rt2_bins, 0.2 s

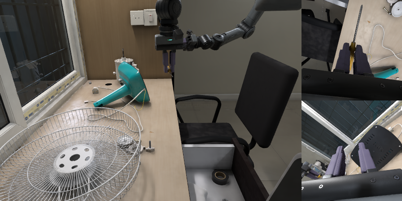R 480 103 275, 62 79 4, 62 -45 -64, 30. L 298 529 254, 0 0 -100, 81 59 -1, 14. Base. Camera -49 1216 461, 49 -78 -40, -85 -52 -3

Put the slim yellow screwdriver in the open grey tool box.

0 129 128 148 128 128 128 173 128 128 147 128 128 128 255 128 128 128
